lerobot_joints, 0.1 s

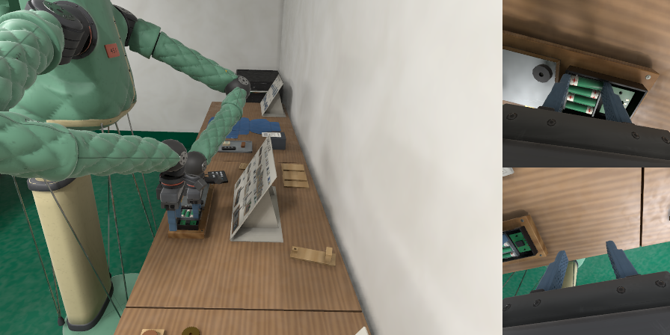R joints 56 79 -99 138 -128 68 -113, 398 -361 182, 0 0 -100, 0 -100 0, 60. L joints 64 12 -116 110 -124 79 -70, 421 -110 56, 0 11 -99, 0 -99 -11, 49. Torso joints 933. Base. Camera 604 -1183 745, 1 91 -42, 100 0 3
{"right_j1.pos": 56.5, "right_j2.pos": 78.7, "right_j3.pos": -99.0, "right_j4.pos": 137.7, "right_j5.pos": -127.7, "right_j6.pos": 68.4, "right_j7.pos": -113.0, "right_grip.pos": 54, "left_j1.pos": 64.4, "left_j2.pos": 12.0, "left_j3.pos": -116.0, "left_j4.pos": 110.4, "left_j5.pos": -124.2, "left_j6.pos": 78.7, "left_j7.pos": -70.4, "left_grip.pos": 44, "t1.pos": 932.6, "forward.pos": 0.0, "left.pos": 0.0, "turn_left.pos": 0.0}

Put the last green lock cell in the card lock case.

{"right_j1.pos": 56.5, "right_j2.pos": 78.7, "right_j3.pos": -99.0, "right_j4.pos": 137.8, "right_j5.pos": -127.7, "right_j6.pos": 68.5, "right_j7.pos": -113.0, "right_grip.pos": 54, "left_j1.pos": 64.4, "left_j2.pos": 12.0, "left_j3.pos": -116.0, "left_j4.pos": 110.4, "left_j5.pos": -124.2, "left_j6.pos": 78.6, "left_j7.pos": -70.5, "left_grip.pos": 58, "t1.pos": 932.6, "forward.pos": 0.0, "left.pos": 0.0, "turn_left.pos": 0.0}
